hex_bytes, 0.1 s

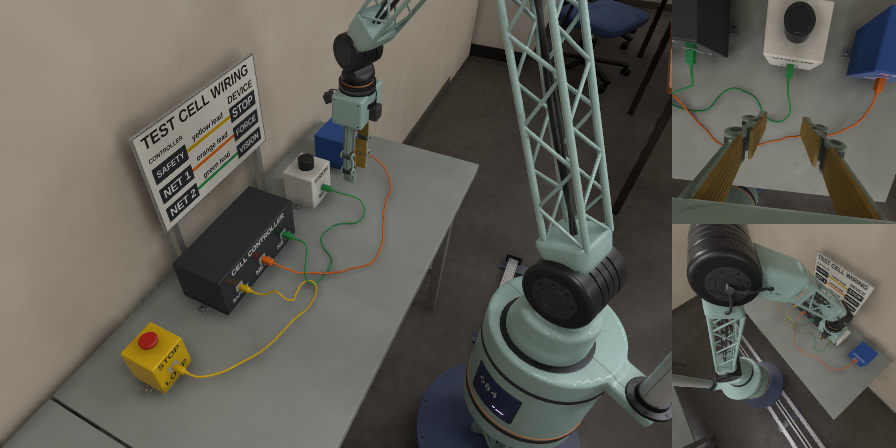R 36 813 1045, -1 100 1, 46 -1 89, 60. Base. Camera 977, -1 70 71, 100 2 0

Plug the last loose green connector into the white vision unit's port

77E7FC79E800800800A8F800800800
